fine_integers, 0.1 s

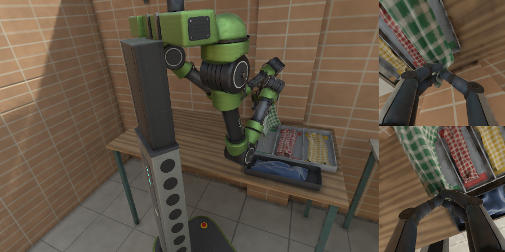R 484 12 245, 30 17 -94, 29 -95 -8, 0, tips 0 -6 142, 12 6 144, -12 6 144. L 685 169 246, 16 -2 -99, -6 100 -3, 0, tips 0 4 141, 12 -7 145, -12 -6 145. Base. Camera -303 -778 771, 36 81 -47, 89 -45 -8
48421,1215,24528,-29461,-4172,-4928,0,0,-567,14172,1152,627,14430,-1151,600,14379,68481,16944,24561,-877,29836,-338,0,0,430,14142,1151,-691,14495,-1152,-587,14475,0,0,0

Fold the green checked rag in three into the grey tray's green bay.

47311,2369,24169,-29471,-4154,-4932,0,0,1008,13343,1151,-683,13791,-1152,-608,13798,67320,18139,24285,-473,29545,-317,0,0,-1127,13260,1152,776,13831,-1151,790,13740,3,-1,-5
